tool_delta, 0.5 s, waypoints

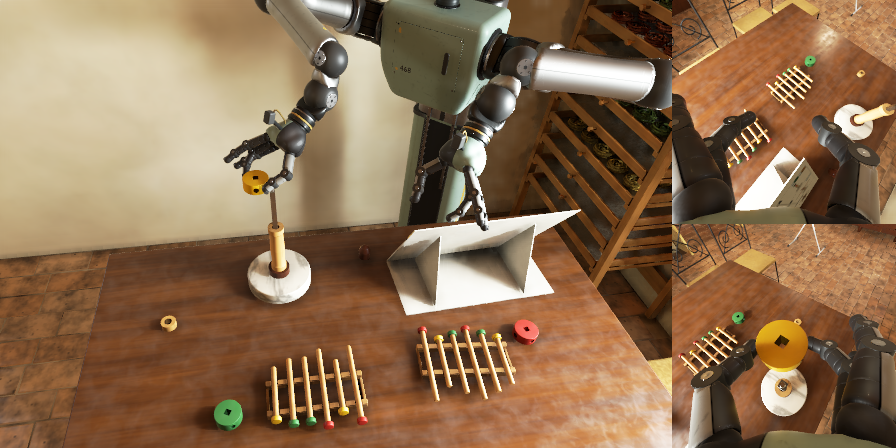R -160 668 863, -59 57 -57, -72 -6 69, 51, tips 0 -37 144, 23 79 145, 0 31 146, -23 86 142. L 210 634 743, -49 67 -55, -75 0 66, 66, tips 0 43 145, 23 -103 129, 0 -41 147, -23 -102 129. Base. Camera 1036, 1 68 73, 100 -2 0

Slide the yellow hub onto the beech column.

R464496474501500499485t500531491i500500500m500459483r500500500 L499500499500500500501t500501500i500500500m500500500r500500500 B500500500
